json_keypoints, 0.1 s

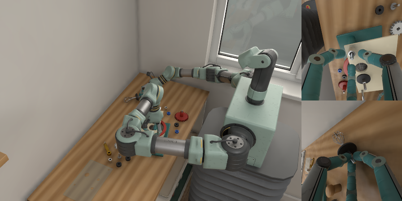R 678 -337 910, 60 59 -54, -38 -38 -84, 7, tips 0 -10 146, 12 5 147, -10 5 147. L 431 28 1039, 0 0 -100, 86 50 0, 32, tips 0 23 147, 21 -12 146, -21 -12 147. Base. Camera 34 899 2039, 33 -69 -64, -90 -43 0
{"right": {"points": [606.2, -408.4, 974.8, 682.8, -332.1, 921.0, 672.5, -342.2, 898.6], "thumb": [0.0, -9.9, 145.8], "index": [11.5, 5.3, 147.3], "middle": [-10.1, 5.4, 146.6]}, "left": {"points": [430.8, 27.9, 1158.6, 453.1, 40.9, 1038.6, 408.5, 14.9, 1038.6], "thumb": [0.0, 23.4, 146.9], "index": [20.5, -12.0, 146.3], "middle": [-20.9, -12.2, 146.5]}, "base": [0.0, 0.0, 0.000]}

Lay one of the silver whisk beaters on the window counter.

{"right": {"points": [607.5, -407.7, 973.5, 685.1, -330.4, 921.8, 672.4, -342.9, 894.4], "thumb": [0.0, -13.9, 145.8], "index": [14.5, 7.3, 147.3], "middle": [-13.1, 7.4, 146.6]}, "left": {"points": [431.9, 27.5, 1134.2, 454.1, 40.7, 1014.2, 409.7, 14.4, 1014.2], "thumb": [0.0, 23.5, 146.9], "index": [20.1, -11.7, 146.2], "middle": [-21.0, -12.4, 146.5]}, "base": [0.0, 0.1, 0.000]}
